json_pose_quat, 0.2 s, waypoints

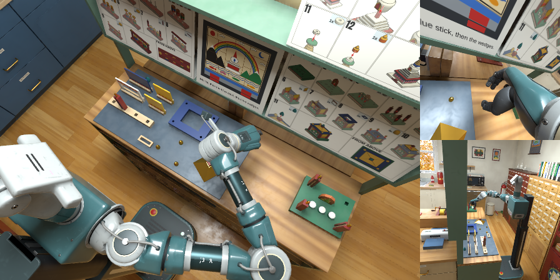R 520 -232 183, 17 5 -98, 86 -49 12, 36, tips 15 21 124, 23 72 125, 6 72 126, -10 40 66, -22 39 59. Base. Camera 183 -367 1027, 30 26 -92, 57 -82 -5
{"arm": {"position": [0.520, -0.232, 0.183], "rotation": [0.021, 0.859, 0.505, 0.085], "gripper": 0.036, "thumb": [0.015, 0.021, 0.124], "index": [0.023, 0.072, 0.125], "middle": [0.006, 0.072, 0.126], "ring": [-0.010, 0.040, 0.066], "little": [-0.022, 0.039, 0.059]}, "base": [0.000, 0.000, 0.000]}

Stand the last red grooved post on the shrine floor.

{"arm": {"position": [0.514, -0.174, 0.181], "rotation": [0.033, 0.798, 0.598, 0.073], "little": [-0.022, 0.039, 0.058]}}
